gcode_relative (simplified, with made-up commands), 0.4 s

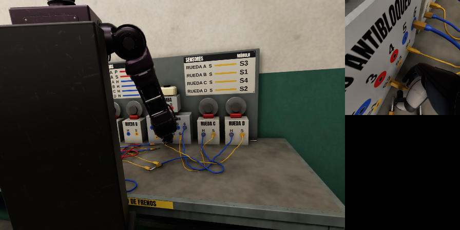R 524 -261 33, 62 39 -68, -20 -76 -62, 12, tips 14 23 90, 15 57 91, 5 37 65, -8 34 56, -18 33 50. Base. Camera -543 -204 423, 97 -11 -22, -13 -99 -7

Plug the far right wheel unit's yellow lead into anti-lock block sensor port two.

G91 G1 X-1.0 Y0.8 Z-1.2 A0.0 B0.0 C0.0 S11.8
M100 (middle) 0.0 0.0 -1.4
